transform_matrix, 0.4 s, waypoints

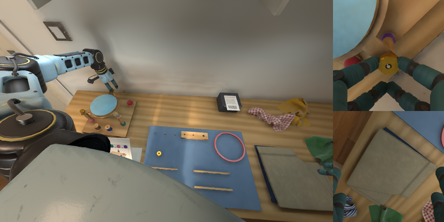R 377 -439 283, 0 0 -100, 50 87 0, 112, tips 19 -66 131, 19 66 131, -19 66 131, -19 -66 131. L 430 583 140, 8 -3 -100, 42 91 1, 17, tips 19 17 130, 19 -17 130, -19 -7 131, -19 3 131. Base. Head 29 57. Camera 112 35 719, 47 26 -84, 48 -88 0
right matrix: -0.868 0.497 0.004 0.377 0.497 0.868 0.002 -0.439 -0.002 0.004 -1.000 0.283; gripper: 0.112; thumb: 0.019 -0.066 0.131; index: 0.019 0.066 0.131; middle: -0.019 0.066 0.131; ring: -0.019 -0.066 0.131
left matrix: -0.906 0.417 0.079 0.430 0.416 0.909 -0.029 0.583 -0.084 0.007 -0.996 0.140; gripper: 0.017; thumb: 0.019 0.017 0.130; index: 0.019 -0.017 0.130; middle: -0.019 -0.007 0.131; ring: -0.019 0.003 0.131
base: 0.000 0.000 0.000
head: 0.500 1.000

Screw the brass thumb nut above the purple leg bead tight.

right matrix: -0.868 0.497 0.004 0.378 0.497 0.868 0.003 -0.439 -0.002 0.004 -1.000 0.282
left matrix: -0.906 0.415 0.081 0.432 0.414 0.910 -0.029 0.581 -0.086 0.007 -0.996 0.141; gripper: 0.040; thumb: 0.019 0.027 0.131; index: 0.019 -0.027 0.131; middle: -0.019 -0.024 0.131; ring: -0.019 0.023 0.130
base: 0.000 0.000 -0.001
head: 0.499 0.998
